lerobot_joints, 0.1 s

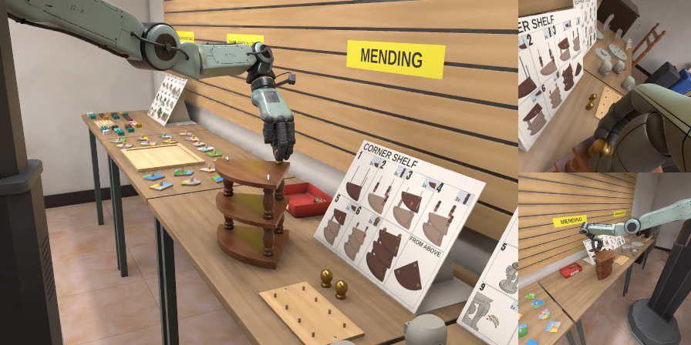R joints 54 60 29 -33 -106 115, 382 -609 250, 0 0 -100, -99 -12 0, 19, tips 20 36 148, 31 75 150, 8 75 149, -14 52 67. Torso joints 735. Base. Camera -854 -305 576, 94 -19 -29, -20 -98 0
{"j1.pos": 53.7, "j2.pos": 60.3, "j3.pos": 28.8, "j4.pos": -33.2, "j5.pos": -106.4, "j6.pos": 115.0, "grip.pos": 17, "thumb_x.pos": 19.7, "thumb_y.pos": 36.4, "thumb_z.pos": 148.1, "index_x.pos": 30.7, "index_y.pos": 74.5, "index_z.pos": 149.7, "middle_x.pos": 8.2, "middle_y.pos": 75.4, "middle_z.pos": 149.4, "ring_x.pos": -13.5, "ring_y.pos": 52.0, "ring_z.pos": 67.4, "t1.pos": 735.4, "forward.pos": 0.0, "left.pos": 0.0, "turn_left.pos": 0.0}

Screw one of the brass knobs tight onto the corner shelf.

{"j1.pos": 53.7, "j2.pos": 60.4, "j3.pos": 28.7, "j4.pos": -33.2, "j5.pos": -106.3, "j6.pos": 115.0, "grip.pos": 15, "thumb_x.pos": 19.9, "thumb_y.pos": 35.5, "thumb_z.pos": 148.2, "index_x.pos": 30.2, "index_y.pos": 75.4, "index_z.pos": 149.6, "middle_x.pos": 8.5, "middle_y.pos": 76.5, "middle_z.pos": 149.4, "ring_x.pos": -13.5, "ring_y.pos": 52.1, "ring_z.pos": 67.5, "t1.pos": 735.4, "forward.pos": 0.0, "left.pos": 0.0, "turn_left.pos": 0.0}
